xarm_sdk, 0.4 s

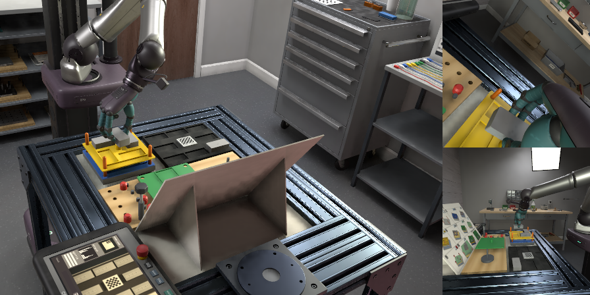R 540 -49 962, 2 -1 -100, 14 -99 1, 28, tips 15 25 124, 24 68 125, 6 68 125, -10 43 56, -22 42 51. Base. Camera 1597 -443 1643, -69 49 -53, 53 84 9
arm.set_servo_cartesian([540.0, -49.0, 962.5, 179.4, -0.9, 8.0])
arm.set_gripper_position(250)
arm.move_thumb(15.2, 24.5, 124.0)
arm.move_index(24.0, 67.5, 125.4)
arm.move_middle(5.9, 68.0, 124.7)
arm.move_ring(-9.7, 43.4, 55.5)
arm.move_little(-21.7, 41.5, 50.7)
base.move(0.0, 0.0, 0.0)

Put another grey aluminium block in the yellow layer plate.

arm.set_servo_cartesian([543.7, -78.5, 939.5, 179.3, -0.8, 1.6])
arm.set_gripper_position(117)
arm.move_thumb(17.9, 52.6, 114.4)
arm.move_index(22.1, 52.8, 121.2)
arm.move_middle(5.4, 56.0, 120.0)
arm.move_ring(-9.9, 42.8, 55.6)
arm.move_little(-21.1, 41.1, 51.3)
base.move(0.0, 0.1, 0.0)
